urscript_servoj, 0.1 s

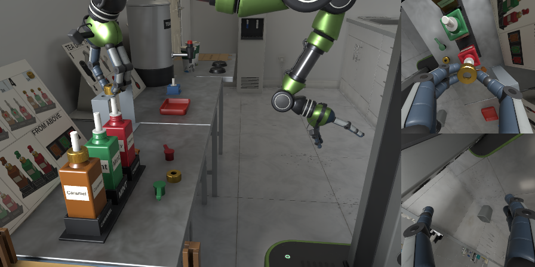R joints -5 -5 32 18 -101 35, 17 -206 734, -65 -15 -75, 69 -52 -50, 126, tips 0 -75 146, 12 74 147, -12 74 147. L joints -2 20 80 17 -66 151, 641 176 1017, -4 2 -100, 88 -47 -4, 28, tips 0 23 145, 12 -22 146, -12 -23 146. Torso joints 822. Base. Camera 348 871 1217, 12 -91 -41, -99 -12 -2
servoj([-0.0927, -0.0812, 0.5560, 0.3157, -1.7689, 0.6175]) # right
rq_move(0) # right
set_thumb([0.000, -0.075, 0.146]) # right
set_index([0.012, 0.074, 0.147]) # right
set_middle([-0.012, 0.074, 0.147]) # right
servoj([-0.0325, 0.3430, 1.3987, 0.2989, -1.1555, 2.6432]) # left
rq_move(198) # left
set_thumb([0.000, 0.023, 0.145]) # left
set_index([0.012, -0.022, 0.146]) # left
set_middle([-0.012, -0.023, 0.146]) # left
set_torso([0.822])
set_base([0.000, 0.000, 0.0000])

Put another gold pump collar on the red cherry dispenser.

servoj([-0.0271, 0.3340, 1.3966, 0.3144, -1.1330, 2.6312]) # left
rq_move(228) # left
set_thumb([0.000, 0.011, 0.142]) # left
set_index([0.012, -0.012, 0.144]) # left
set_middle([-0.012, -0.013, 0.144]) # left
set_base([0.000, 0.000, 0.0002])
